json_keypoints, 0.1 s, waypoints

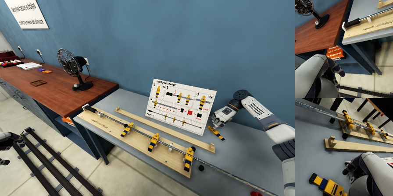R 482 -520 62, 0 0 -100, -24 97 0, 31, tips 15 15 125, 15 79 126, 6 43 74, -10 40 66, -21 39 59. L 400 486 174, 0 0 -100, -100 0 0, 32, tips 15 -14 124, 15 -79 125, 6 -43 74, -10 -41 66, -21 -39 60. Base. Camera 137 -11 575, 81 -11 -57, -13 -99 0
{"right": {"points": [481.9, -519.8, 181.8, 488.7, -544.5, 61.8, 476.2, -494.9, 61.8], "thumb": [14.9, 14.8, 124.6], "index": [15.0, 78.6, 125.6], "middle": [6.4, 43.2, 73.9], "ring": [-10.0, 39.8, 66.0], "little": [-21.4, 39.4, 59.4]}, "left": {"points": [400.9, 485.9, 293.6, 374.3, 485.9, 173.7, 426.6, 486.1, 173.5], "thumb": [15.4, -14.1, 123.9], "index": [15.0, -79.4, 125.2], "middle": [6.0, -43.3, 74.0], "ring": [-9.7, -40.6, 65.6], "little": [-21.3, -39.2, 59.5]}, "base": [0.0, 0.0, 0.000]}

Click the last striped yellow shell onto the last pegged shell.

{"right": {"points": [477.9, -520.4, 143.8, 484.8, -545.4, 23.9, 472.9, -495.5, 23.8], "thumb": [14.9, 14.9, 124.6], "index": [15.0, 78.7, 125.6], "middle": [6.4, 43.5, 72.7], "ring": [-10.0, 39.8, 66.1], "little": [-20.9, 38.6, 58.3]}, "left": {"points": [399.7, 486.2, 294.2, 374.4, 485.6, 174.1, 426.3, 485.3, 174.4], "thumb": [15.4, -14.2, 123.9], "index": [15.1, -79.0, 125.0], "middle": [6.1, -43.4, 73.4], "little": [-21.2, -39.2, 59.6]}}
